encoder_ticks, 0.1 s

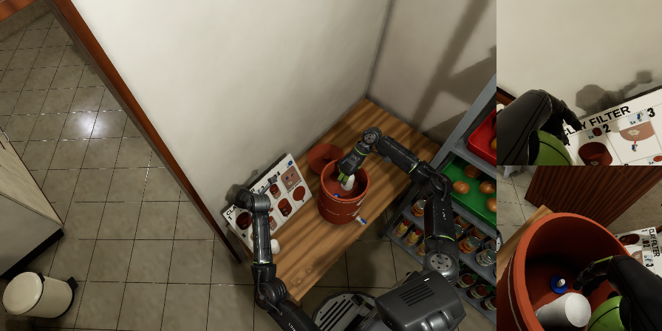R joints 69 59 -57 68 111 -93 -78, 497 -372 279, 0 1 -100, 5 100 1, 56, tips 15 11 124, 24 82 125, 6 82 125, -10 40 65, -21 38 58. L joints 84 3 -56 51 40 -85 52, 680 23 369, -3 -14 -99, -98 -19 5, 30, tips 15 -16 124, 15 -77 125, 7 -44 74, -10 -40 66, -21 -39 59. Torso joints 470. Base. Camera 194 260 1645, 42 -23 -88, -67 -74 -13
2837,2714,1395,2819,3315,995,1156,56,15,11,124,24,82,125,6,82,125,-10,40,65,-21,38,58,3007,2078,1414,2630,2508,1085,2636,30,15,-16,124,15,-77,125,7,-44,74,-10,-40,66,-21,-39,59,470,0,0,2048

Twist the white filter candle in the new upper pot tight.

2897,2607,1369,2669,3271,805,899,46,15,20,124,24,74,125,6,74,125,-10,40,66,-21,38,59,3007,2079,1414,2632,2508,1084,2637,29,15,-16,124,15,-78,125,7,-44,74,-10,-41,65,-22,-39,59,470,0,0,2048
